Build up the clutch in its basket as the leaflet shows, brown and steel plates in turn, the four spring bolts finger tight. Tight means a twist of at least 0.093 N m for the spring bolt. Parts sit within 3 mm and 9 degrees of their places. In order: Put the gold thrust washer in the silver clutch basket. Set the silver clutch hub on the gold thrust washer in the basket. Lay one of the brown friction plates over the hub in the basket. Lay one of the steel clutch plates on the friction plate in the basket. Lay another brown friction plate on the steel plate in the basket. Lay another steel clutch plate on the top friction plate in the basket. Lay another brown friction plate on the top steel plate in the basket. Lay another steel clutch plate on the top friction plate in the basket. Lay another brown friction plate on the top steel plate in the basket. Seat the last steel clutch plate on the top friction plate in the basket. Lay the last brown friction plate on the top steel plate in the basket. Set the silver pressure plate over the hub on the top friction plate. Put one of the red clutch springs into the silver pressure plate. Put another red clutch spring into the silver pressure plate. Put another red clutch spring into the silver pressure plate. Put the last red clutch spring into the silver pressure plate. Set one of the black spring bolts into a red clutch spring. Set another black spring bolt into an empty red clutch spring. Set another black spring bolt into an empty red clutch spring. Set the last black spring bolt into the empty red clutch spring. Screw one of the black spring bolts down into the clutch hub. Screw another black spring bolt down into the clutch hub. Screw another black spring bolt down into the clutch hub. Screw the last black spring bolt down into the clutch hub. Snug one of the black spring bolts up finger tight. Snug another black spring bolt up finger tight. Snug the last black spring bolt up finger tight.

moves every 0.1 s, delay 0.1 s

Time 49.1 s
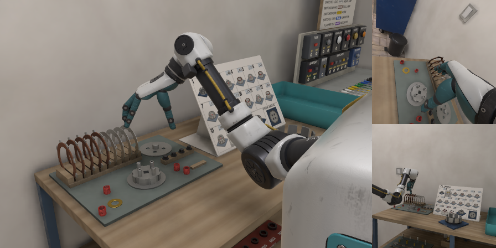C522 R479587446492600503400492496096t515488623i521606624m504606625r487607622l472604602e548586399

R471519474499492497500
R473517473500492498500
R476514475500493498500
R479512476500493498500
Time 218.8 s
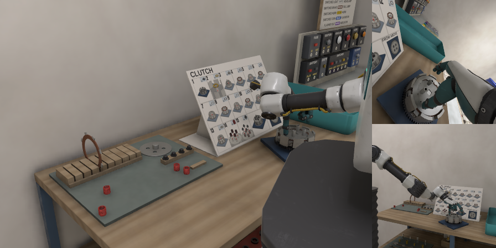C522 R598613511521597515579474555090t515494625i524599625m506599625r490540566l479539560e615556425

R498500499
R498500498
R498500498
R497500498t501500499
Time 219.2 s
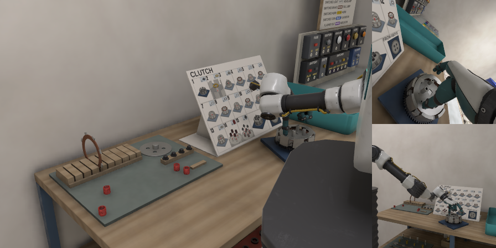C522 R598613511521597515579475555089t515495625i524599625m506599625r490540566l479539560e615557424

hold
R497500498t501499499
hold
R497500498t501498500
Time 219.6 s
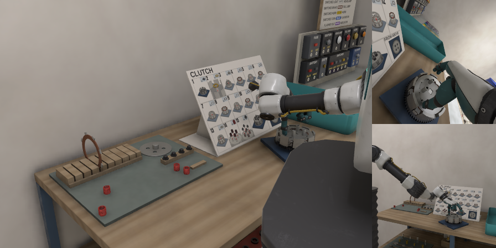C522 R597613511521597515579475555089t515495624i524599625m506599625r490540566l479539560e614557424

hold
R497500498
Rt501498500
R499500499
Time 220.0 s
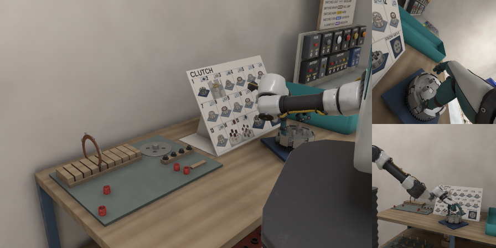C522 R596613510521597515579475555089t515495624i524599625m506599625r490540566l479539560e613558424

hold
Rt501498500
hold
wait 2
R499488499
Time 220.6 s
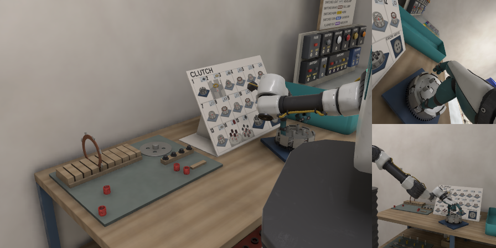C522 R596613510520597515579475556090t515494624i524599625m506599625r490540566l479539560e613558424

R498478499501500499500
R498472499t500499500
R499475499t499501500
R499483499
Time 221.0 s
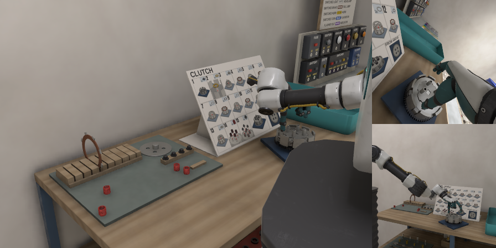C522 R596607511521597515579474555091t516493624i524599625m506599625r490540566l479539560e616554426

hold
R500498498
R500498499
hold
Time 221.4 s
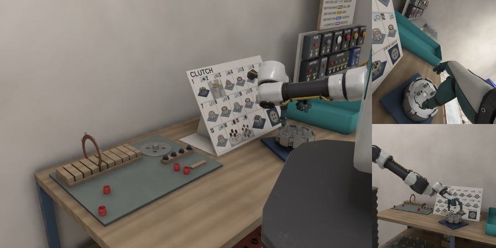C522 R596604510521597515579474555090t515494624i524599625m506599625r490540566l479539560e618550428

hold
hold
R503506496
R505514493
R506518492
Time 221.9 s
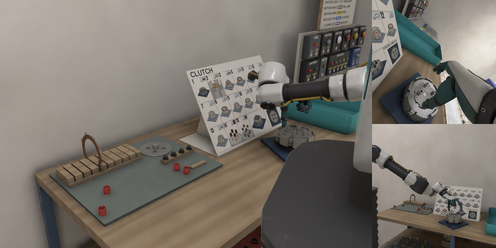C522 R596605510521596515579474555090t515494624i524599625m506599625r490540566l479539560e618550427

R504516494
R502512497
R500508498
R499503499
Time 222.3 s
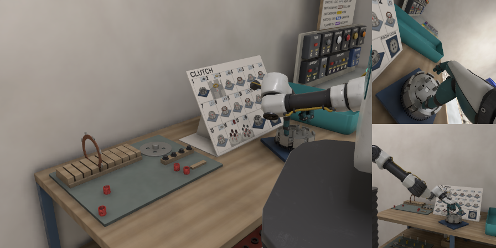C522 R598612508521597515579474555090t515494624i524599625m506599625r490540566l479539560e618554424

hold
hold
hold
hold
